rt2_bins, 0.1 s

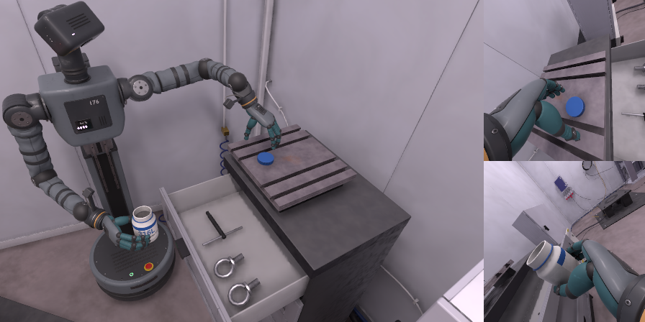R 460 48 208, 28 95 -16, 96 -27 4, 63, tips 11 8 124, 21 86 125, 3 87 125, -12 88 122, -28 79 109. L 415 500 375, 0 0 -100, -82 -57 0, 92, tips 15 7 124, 21 -100 125, 4 -100 125, -12 -101 122, -28 -100 104. Camera 1119 -20 1017, -64 41 -65, 50 86 4

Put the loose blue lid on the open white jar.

0 128 128 128 128 128 128 128 128 128 128 128 128 128 128 128 128 128 128 128 128 128 128 128 128 128 128 128 128 12 128 128 128 128 128 128 128 128 128 128 128 128 128 128 128
